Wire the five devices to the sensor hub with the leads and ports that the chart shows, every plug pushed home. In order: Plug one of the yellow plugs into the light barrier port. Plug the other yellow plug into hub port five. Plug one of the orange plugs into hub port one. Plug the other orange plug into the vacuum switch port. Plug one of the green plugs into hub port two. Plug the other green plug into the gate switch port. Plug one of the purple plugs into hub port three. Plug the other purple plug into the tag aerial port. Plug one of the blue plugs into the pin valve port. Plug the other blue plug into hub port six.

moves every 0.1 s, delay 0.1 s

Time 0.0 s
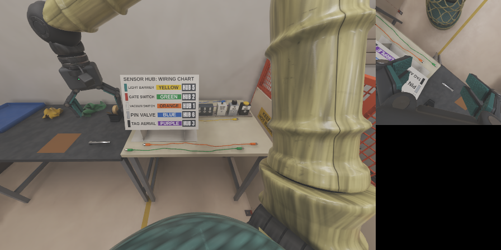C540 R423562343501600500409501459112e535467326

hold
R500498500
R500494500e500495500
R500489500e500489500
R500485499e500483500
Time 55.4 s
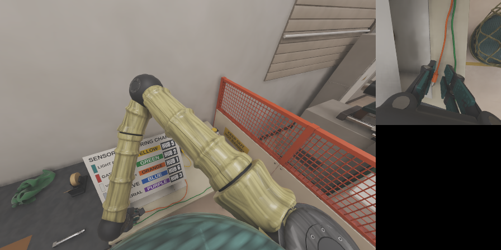C540 R430693297495594535509535407022e464551353

R497517506e511531516
R500513505e506517509
R500509503
R499505501
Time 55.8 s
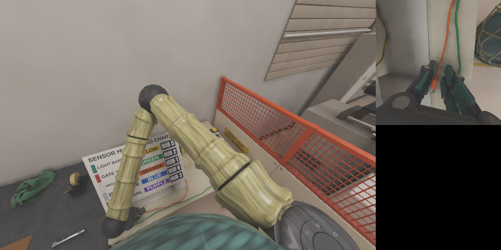C540 R429698298495594535509535407022e466560357

R499504501500500500478
hold
hold
hold
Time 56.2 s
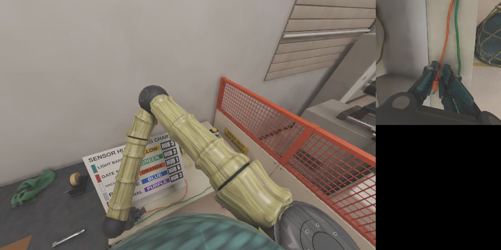C540 R429699298495594534509535407014e466560357

R500502502
hold
hold
R503492498
R508480494500500500500
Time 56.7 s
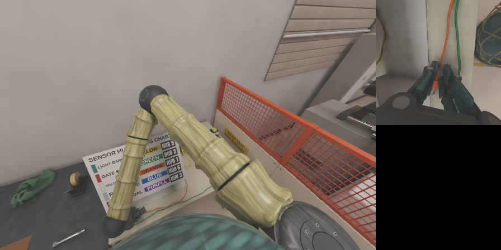C540 R429699299495594534509535407014e467559357

R519467493496503499500e521475512
R530461497491507497500e538467521
R540466507485511495500e546452518
R545474515481514493500e550442513
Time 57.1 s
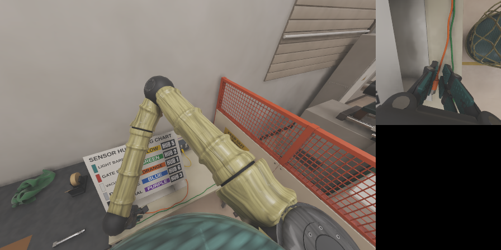C540 R439685297499596526503526404014e479545363

R546478519480516492500e563455519
R547480520482517492500e566467519
R549483522484517493500e564471514
R551484523487517493500e570479516
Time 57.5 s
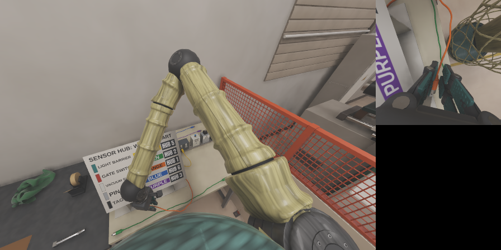C540 R459676305512599499482501402014e506528369

R552486524490517494500e577490517
R553489525492516494500e579494514
R554491526495516495500e576494507
R554492526497516496500e575493500
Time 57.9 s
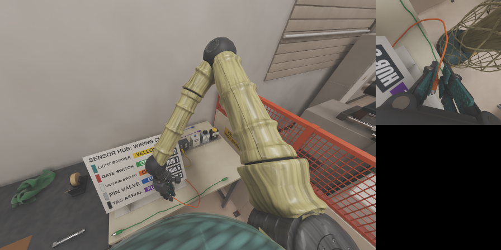C540 R481670315517597481458490410014e539525375

R554493526498515496500e576492496
R554493527499515496500e576494491
R552494530500515497500e574494486
R550496533501515498500e571495481
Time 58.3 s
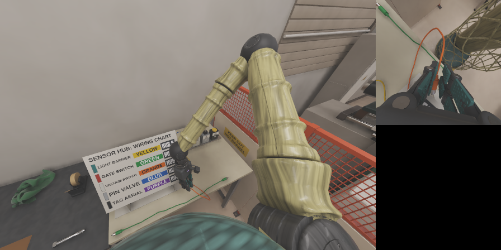C540 R504667326516595475438489422014e572522371

R546499538503515498500e566498479
R541502543504515499500e557500478
R533506548506514500500e545502481
R526509552508513500500e533504486
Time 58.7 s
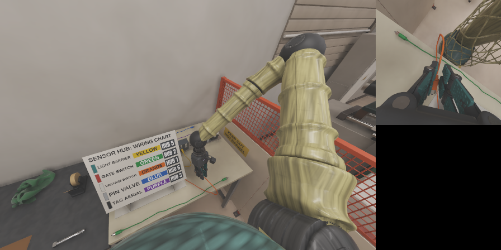C540 R522667342510596475423492437014e598523362

R518513556510512501500e521506492
R511515558511510502500e511507498
R506517559512509503500e504508502
R503518559512509503500e501509505
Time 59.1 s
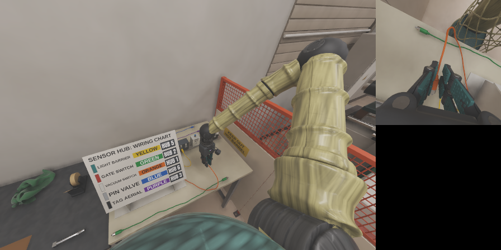C540 R529673366505599487414497450014e605526360

R499520557510507503500e494513510
R495521554508506503500e488515513
R492521545506504502500e485516514
R490519537504502502500
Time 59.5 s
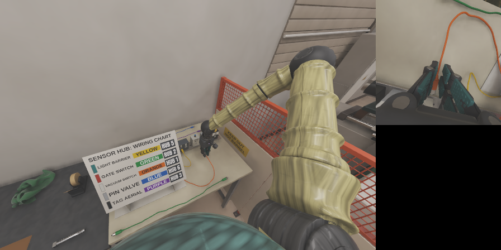C540 R529682389500600498409500459014e600533365

R491514526503501501500
R493510516
R495505508
R498501503
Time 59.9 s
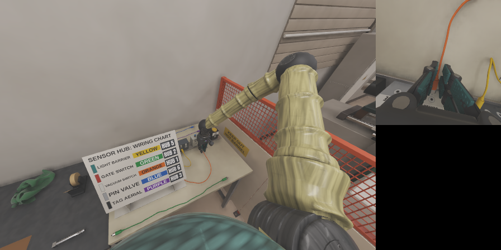C540 R526688398499600501408500460014e596536369

hold
hold
hold
R498500501
